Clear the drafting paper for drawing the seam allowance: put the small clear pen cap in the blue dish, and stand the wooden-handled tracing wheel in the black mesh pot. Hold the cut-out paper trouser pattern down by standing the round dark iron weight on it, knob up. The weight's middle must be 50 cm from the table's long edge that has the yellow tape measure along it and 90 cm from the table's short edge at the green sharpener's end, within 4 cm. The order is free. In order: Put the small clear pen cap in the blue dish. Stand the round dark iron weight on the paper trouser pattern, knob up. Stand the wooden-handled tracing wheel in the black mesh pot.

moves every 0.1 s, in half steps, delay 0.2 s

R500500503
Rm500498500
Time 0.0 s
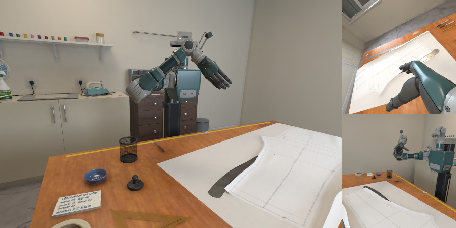C515 R566511478574551543522543412096t515488623i521606624m504606625r487607622l472604602e462530478

Ri498500500m500481499r500489501l500498501
Ri496500500m500456485r500458494l502476507
Ri495500500m502445462r502437467l506446496
R502498504m502460457r503450448l507439468
Ri498500500m502483469l505462455
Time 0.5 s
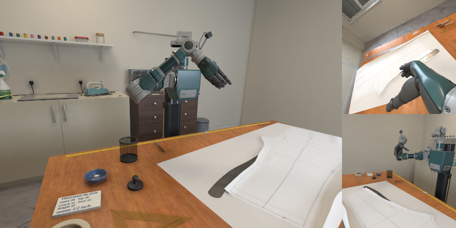C515 R566511478574551543522543412080t515488623i517606624m504560609r488562613l474576609e462530478

Rl501489465
Rm500499494l500500486
Ri500499500m500500496r500501495l500501494
R499512514505504506500t500506501i500494501
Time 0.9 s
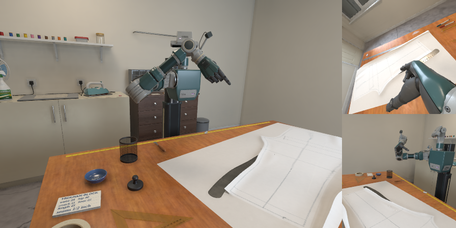C515 R566511478574551544522543412072t515488623i515605624m506543577r490539571l478538563e462530478

R497532535515508513500t500511501i500489501
R496556552525514523500t500512501i500486501
R498574560535520530500t500513500i500486500
R499582566538524536500t500513500i500487500
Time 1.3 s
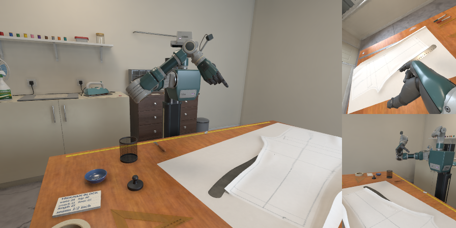C515 R565517484572553544513553416055t515498624i516594625m506544575r490540566l478539560e463530478

R495582568540526537500t500513500i500487500
R491576566539528538500t500513500i500488500
R494570562539528538500t500511500i500490500e525490493
R496568559537528537500t500509500i500495500e522486494
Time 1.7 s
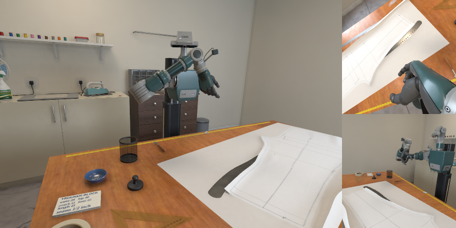C515 R564534497567558547482574435031t515514624i516577625m506544575r490540566l478539560e469531477

R496568559537530537500t500498500i500499500
R496568556537530537500t501510498i501487497m500500498r500500498l500501498
R499566556537532537500t500501500i499498500m500500499r500499500l501500500
R498564553536532536500t500509499i500493499r500500499l501500500
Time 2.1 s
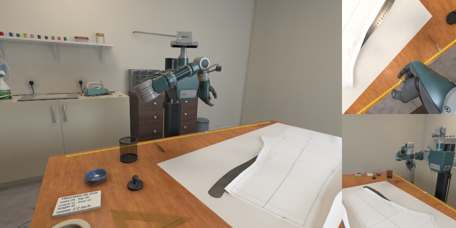C515 R562548509561562549451579463021t515520624i516569625m506544574r490540566l478539559e475531475

R499562552534532538500t501520495i502483495m500500498r500500498l500500498
R498558550534534538500t499499501i499504501m500500501r500500501l500500501
R496556549533534536500r500500501l500500501
R496556549533534536500
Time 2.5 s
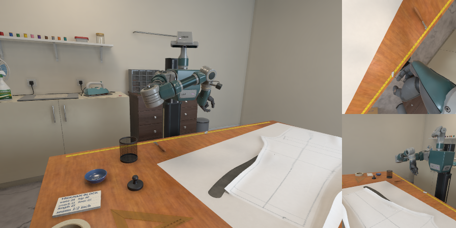C515 R562562519556565551426567496000t516535622i517557622m506543572r490540565l479539558e481538476

R496556549533534536500t500495500
R497556545533536536500i500501500
R496556542530536537500
R498556540530536537500
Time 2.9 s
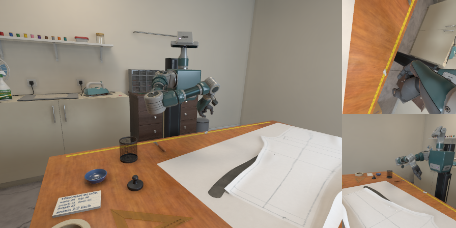C515 R561573529552567553414542530018t515523624i515570626m506544574r490540566l479539560e483547478

R501556543530536537500
R503552537526534532500
R503544530521530528500
R503530517516520519500
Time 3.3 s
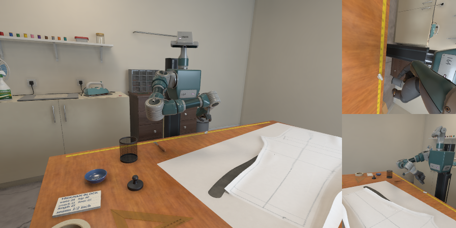C515 R560585537548569554419511557018t515523624i515570626m506544574r490540566l479539560e482556481

R503514510507510510500
R502504504
hold
hold
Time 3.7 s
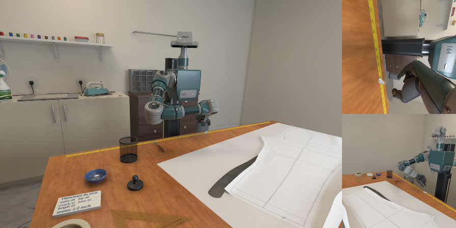C515 R561589539546570555424500565018t515523624i515570626m506544574r490540566l479539560e481559483

hold
hold
hold
R502498504
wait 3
R505524506500496500500
R512546511500492500500
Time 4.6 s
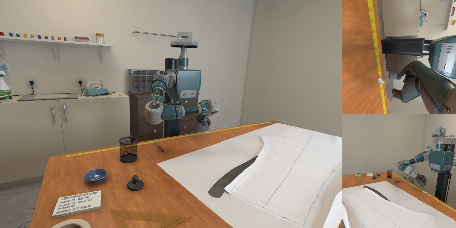C515 R561589539546570555424500565018t515523624i515570626m506544574r490540566l479539560e482559483

R513556512500492500500
R511552508500494500500
R507548508500496500500
R505538506
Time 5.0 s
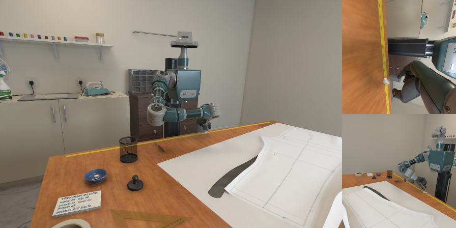C515 R563598541544569557421500561018t515523624i515570626m506544574r490540566l479539560e485563485

R505522506
R504510505
hold
hold
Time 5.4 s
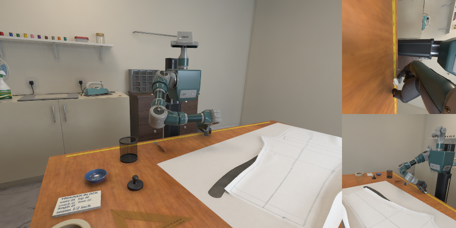C515 R564604542543569558420500560018t514523624i515570626m506544574r490540566l479539560e486565486

Rt501504500i500495500
hold
Rt501504500i501494500
Rt501504500i501493499
Ri501492499
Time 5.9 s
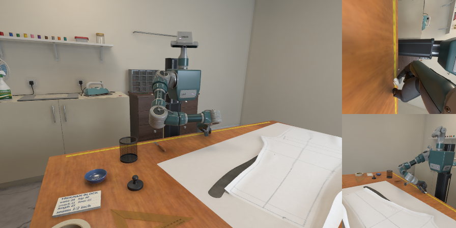C515 R564604542543569558420500560015t514526624i514568626m506543574r490540566l479539560e486565486

Rt501504500
Rt501504500i501494500
R502502501498500499500t501504500i501494500
R502500501t501504500i501493499
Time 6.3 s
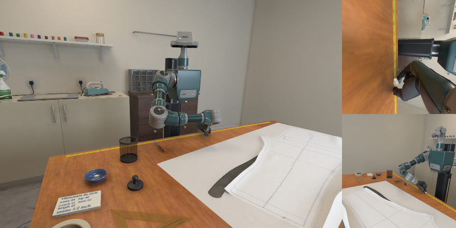C515 R564604542543569558420499560009t514530624i515565626m506543574r490540566l479539560e486566486

Rt500504500i501491499
R502500501t500503500i501492499
Rt500504500i501493500
R502500501t500499500
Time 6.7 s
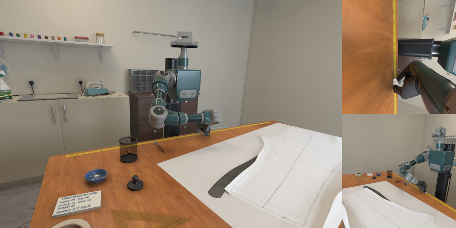C515 R564604542543569558420500560002t515534624i516559626m506543574r490540566l479539560e486565486

Rt500505499i501492498m500500499l500500499
R502496501t501511497i502487495m500500497r500500497l500500498
R500490503t502514496i503485494l501500497
R500480503t501512497i502488496m500500497r500500497
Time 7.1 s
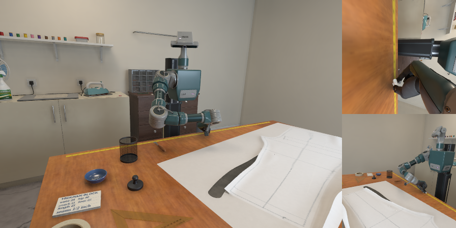C515 R564604542543569558420500560001t515534625i516555626m506544573r490540565l479539559e486565486

R500472503t501508498i501492498m500500497r500500497l501501497
R500468503t501507498i501493498m500500497r500500497
R500466503m500500497
R500472503r500501498l500501499
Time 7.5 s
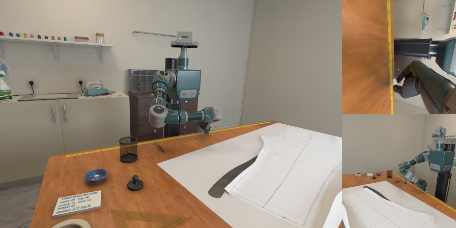C515 R564599542544569557420500560000t515534625i516555626m506544569r490540561l479540555e486563485

hold
hold
hold
hold
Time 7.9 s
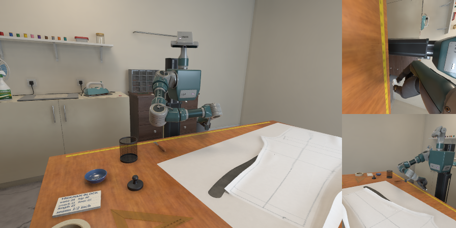C515 R564595542544569557420500560001t515534625i516555626m506544567r491541560l479541554e487562484

R477484483500512500500
R453466463500526500500
R437456441498536499500t501508498i501492497r499501500
R434458434498538499500
R432462430500538500500
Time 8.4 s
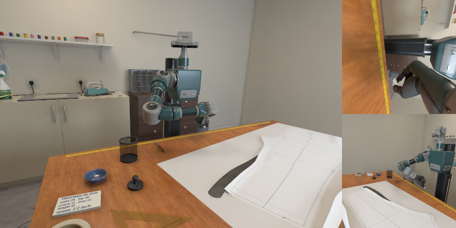C515 R556590534552569550430501572000t515534625i516555626m506544567r490541560l479541554e472558484

R431466429499540502500
R433466429499540502500
R436464428500540500500
R439468428500538500500
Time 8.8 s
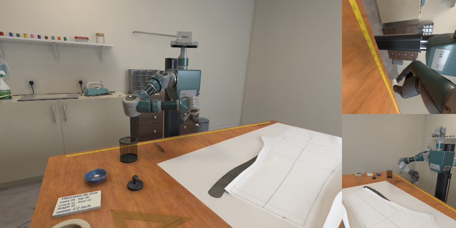C515 R542582518564570532453501588000t515534625i516555626m506544567r490542560l479541554e446548489

R442474427499540502500
R442478427499540502500
R442478427498540499500
R442480427498540499500
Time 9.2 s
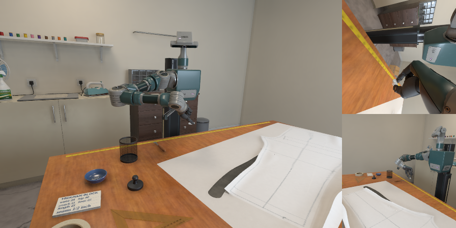C515 R530576502570570513480501598000t515534625i516555626m506544567r490542560l479541554e429538499

R442484430499540502500
R441484432499540502500
R441484432500540500500
R439488431500540500500
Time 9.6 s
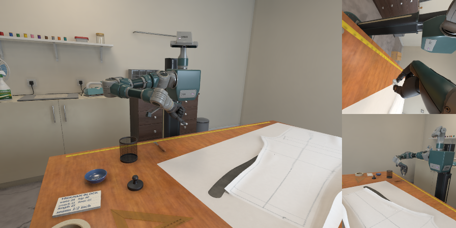C515 R518573486571570492509502600000t515534625i516555626m506544567r490542560l479541554e418528509

R439492428499540502500
R436494425499540502500
R434494424500540500500
R432498430500540500500
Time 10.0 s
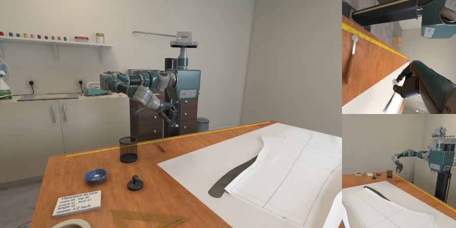C515 R504571470566570473537502593000t515534625i516555626m506544567r490542560l479541554e413521517

R434500434500540500500
R435502437499540502500
R433502436499540502500
R431504435500540500500
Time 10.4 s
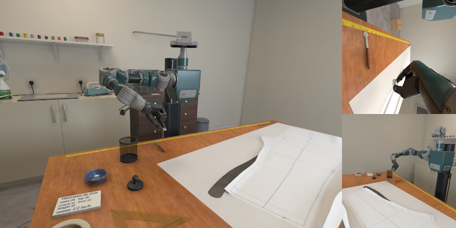C515 R490571454555571456561501579000t515534625i516555626m506544567r490542560l479541554e410516522

R433506433500540500500
R434508431502540501500
R433508433502540501500
R437512437500540500500t500509497i501491497m500501499r500500499l500500499
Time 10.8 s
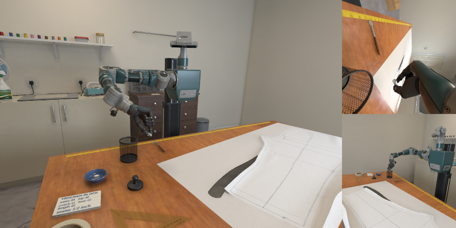C515 R475572439541571443581501559000t515534625i516555626m506544567r490542560l479541554e410514523

R439516441499542502500t500508498i501492498
R435518443500542500500t500509497i501491497m500500499
R431516445500540500500t501510497i502490496m500500498r500501498l500500499
R429518445500540500500t501509498i502491497
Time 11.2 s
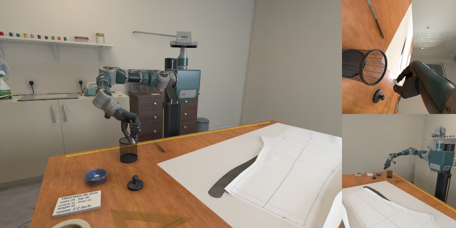C515 R461576426522572434595501533001t515534624i516555626m506544566r490541559l478541553e410515522

R426522448500540500500t501510498i502490497l500500499
R426528453498540499500t501511497i501489496m500500499r500501499l500501499
R428532457497540500500t501512496i501487495m500500499r500501499
R437536464499536502500t501513496i502486495m500501499
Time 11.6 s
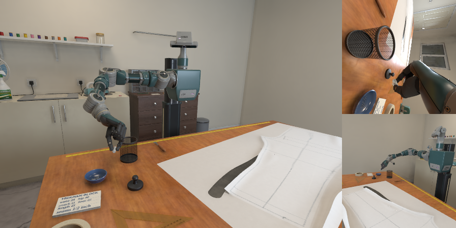C515 R445581414504572431600500505000t515534625i516555626m506544564r490542557l478541552e411517520

R450534473500530500500i502487495r500500499l501500499
R472522487500518500500m500500499
R491508496499508502500t502512496i502489496
Rt501508498i501493498
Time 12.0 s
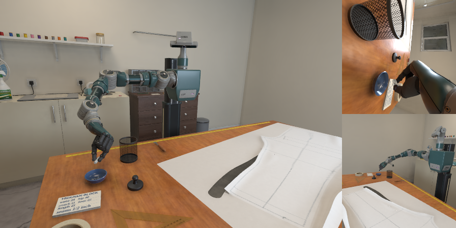C515 R434588408490572432599499484000t514534625i516554626m506545563r490543556l478542551e412520518

Rt501507498i501494498m500500501r500500501l500499501
R500498503m500499503r500499502l500499502
hold
R500502503r500499502l501500502
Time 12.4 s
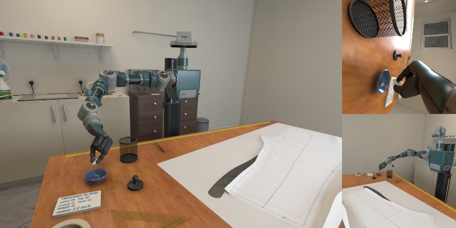C515 R434588408488572431599500483001t515534625i516555626m506545564r490542557l478541552e412520518

R501522496
R501544488
R502554487
R500550490
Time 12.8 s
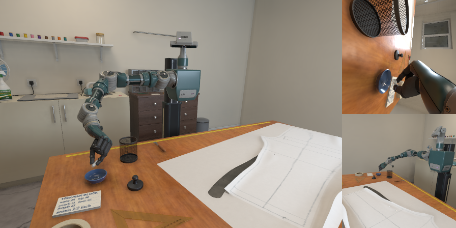C515 R433592406489572431599500483000t515534625i516555626m506544566r490541559l479541554e413523516

R501540496
R504530498
R503516500
R502504501500502500500
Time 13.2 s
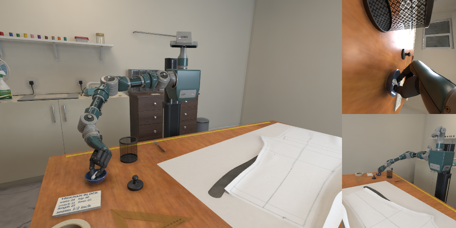C515 R434602404488572431599500483000t515534625i516555626m506544566r490541559l479541554e416529512

Ri501492497m500500501
Rt502509498i502491497
Rt501507498i501493498m500500499l500500499
Rt500502499i500498499m500500499l500500499
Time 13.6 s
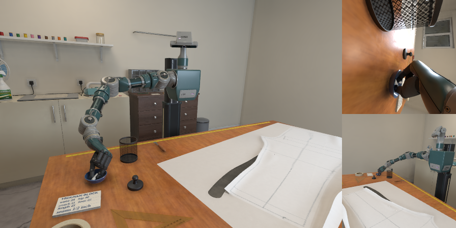C515 R434602404488572431598500483000t514534625i516555626m506544567r490541559l479541554e416529512

Rt500499500i500501500l500500501
Rt500498500i500501500l500500501
Ri500502500
Rt501497500i500502500
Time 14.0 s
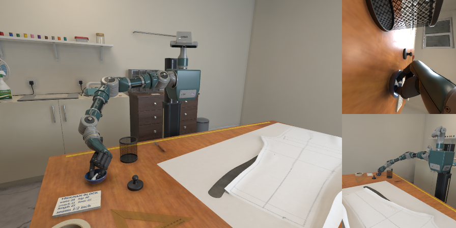C515 R434602404488572432598500483002t513533625i516557626m506544566r490541559l478541554e416529512

Rt501495500i499507500m500500502r500500501
Rt501494500i499511499m500499503r500500502l500500502
Rt501497500i499511499m500498504
Rt501499500i499505499m500498504r500500502
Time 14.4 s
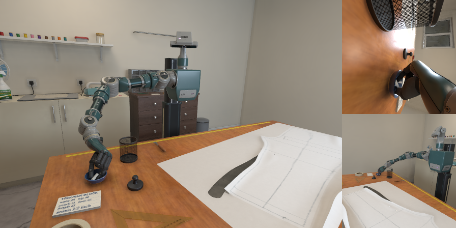C515 R434602404488572432598500483010t514528625i515563626m506544568r490541560l478541555e416530512

R502494504t501499500m500499503r500500502l500500502
R503466510500498500500m500500502
R509436512t501503499i501500500m500502503r500499504l501498503
R542430504503492500500t501508498i501494499m500502500r500499501l501499501
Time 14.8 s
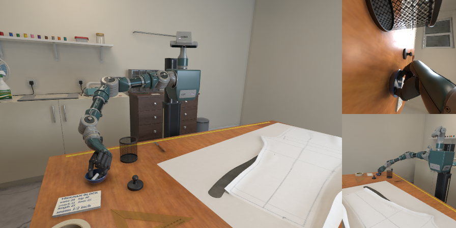C515 R434600405488572432599500483011t515528624i515567625m506542572r490541563l478541557e415528513

R580446492508484499500t501512497i502490498m500500497r500500497l501500498
R603460479513476499500t499497501i499500501m500500502r500500502l500500501
R605462475517472500500t499497501i499502501m500500502r500500502
R603464481519470501500t499492502i499505502
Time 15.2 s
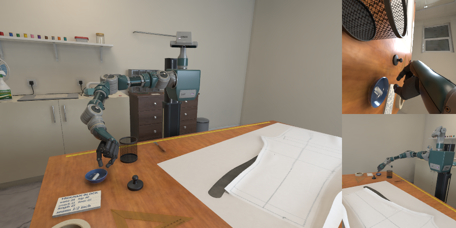C515 R447589403495575434600500493000t516536622i516561624m507543571r490541563l479540557e416527512

R597464487519468501500m500501501r500500501
R580476492517470500500i500501500
R564490495514474501500
R534498498509484502500
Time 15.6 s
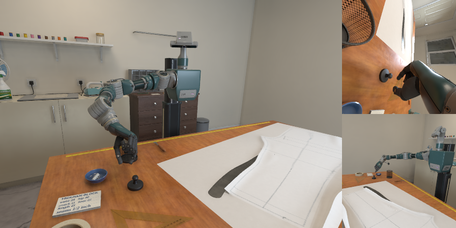C515 R467583400508583446599500515011t515529624i515566626m507544574r490540566l479539560e427533499

hold
R498498503500498500500
hold
hold
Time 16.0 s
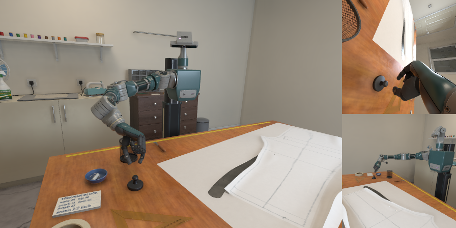C515 R471583400512586450597500523011t515529624i515565625m507544574r490540566l479539560e432535495

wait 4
R502496504
hold
hold
hold
